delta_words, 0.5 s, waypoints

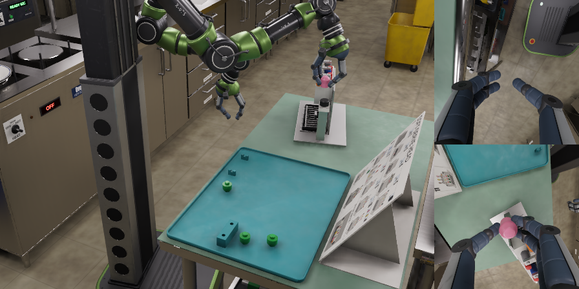R 343 617 1418, -11 99 1, -81 -9 58, 14, tips 0 -16 144, 12 16 146, -12 14 146. L 60 862 1663, 19 98 -4, -96 19 20, 20, tips 0 19 145, 12 -18 147, -12 -18 147. Base. Camera 1772, 0 51 86, 100 0 0

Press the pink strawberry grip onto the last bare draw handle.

R right 12 up 59 away 116 ccw 7 tipleft 1 close 13t500513495i500488495m500489496 L right 0 tipaway 0 open 1t500500500i500500500m500500500 B500500500
